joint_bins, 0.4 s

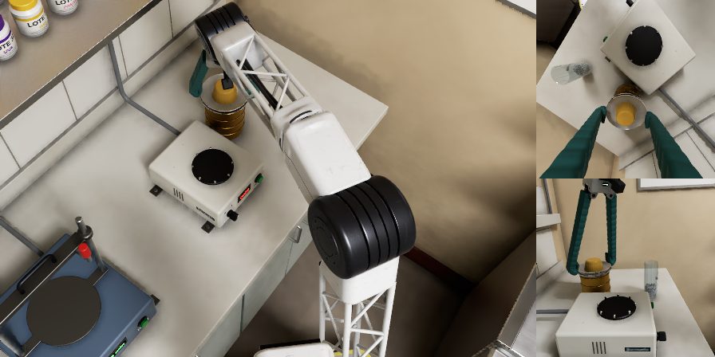R joints -17 11 92 -12 56 29, 887 178 1045, 41 -5 -91, 13 99 0, 125. Torso joints 180. Camera -116 297 2250, 50 -14 -85, -16 -99 6

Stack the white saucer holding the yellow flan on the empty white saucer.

128 128 129 128 127 128 209 128
